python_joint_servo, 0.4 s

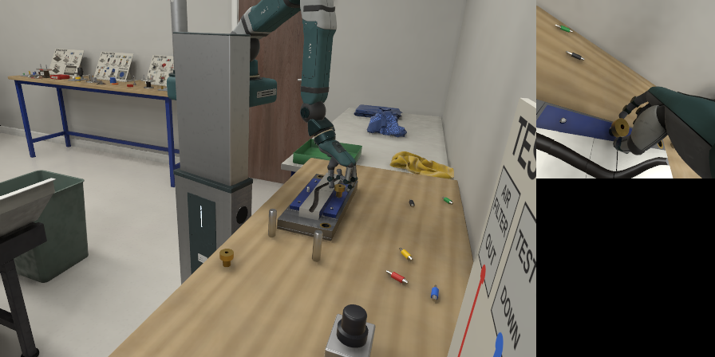R joints 101 51 129 -37 0, -11 -434 77, 0 0 -100, -20 -98 0, 20, tips 9 22 124, 23 70 125, 7 45 70. Torso joints 850. Base. Camera -973 -834 490, 77 53 -36, 58 -82 4
arm.servo_j([1.767, 0.883, 2.252, -0.641, 0.003])
arm.gripper.move(0.020)
arm.move_thumb(0.009, 0.022, 0.124)
arm.move_index(0.023, 0.070, 0.125)
arm.move_middle(0.007, 0.045, 0.070)
torso.move(0.850)
base.move(0.000, 0.000, 0.000)

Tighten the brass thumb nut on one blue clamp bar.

arm.servo_j([1.766, 0.883, 2.252, -0.641, 0.004])
arm.gripper.move(0.000)
arm.move_thumb(0.003, 0.038, 0.124)
arm.move_index(0.029, 0.055, 0.124)
arm.move_middle(0.007, 0.045, 0.069)
